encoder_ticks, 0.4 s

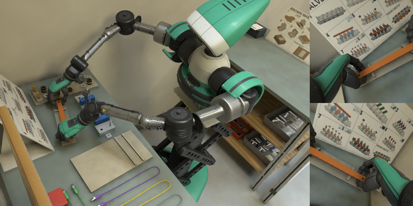R joints 95 59 -107 89 62 -38 55, 618 -294 879, 6 14 -99, 99 -10 4, 16, tips 15 31 124, 24 61 125, 6 61 125, -10 40 61, -21 39 55. L joints 92 5 -105 62 58 -48 72, 638 -88 878, 3 -14 -99, -99 10 -5, 16, tips 15 -31 124, 23 -62 125, 6 -62 125, -10 -40 61, -21 -39 55. Torso joints 259. Base. Camera 800 638 1801, -46 -57 -68, -85 50 16
3129,2716,834,3059,2757,1611,2677,16,15,31,124,24,61,125,6,61,125,-10,40,61,-21,39,55,3096,2100,854,2750,2712,1504,2863,16,15,-31,124,23,-62,125,6,-62,125,-10,-40,61,-21,-39,55,259,0,0,2048

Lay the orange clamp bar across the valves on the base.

3135,2719,837,3063,2764,1603,2672,1,16,42,121,23,55,124,6,55,123,-10,41,58,-21,40,53,3102,2102,859,2755,2717,1497,2860,1,16,-42,121,22,-56,123,6,-58,123,-10,-41,57,-21,-40,53,259,0,0,2048
